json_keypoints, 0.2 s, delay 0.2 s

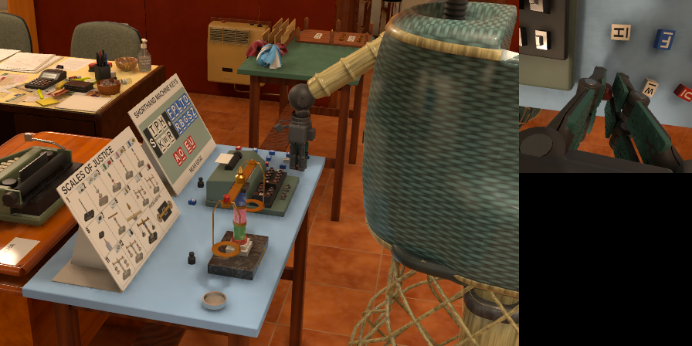R 563 -585 50, 0 0 -100, 3 -100 -1, 11. Base. Camera -141 1404 997, 35 -83 -42, -92 -40 3
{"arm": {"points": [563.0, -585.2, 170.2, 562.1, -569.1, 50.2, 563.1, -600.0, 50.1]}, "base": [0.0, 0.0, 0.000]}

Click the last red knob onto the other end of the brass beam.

{"arm": {"points": [553.7, -502.5, 230.8, 550.7, -489.5, 110.9, 555.1, -515.4, 110.8]}}
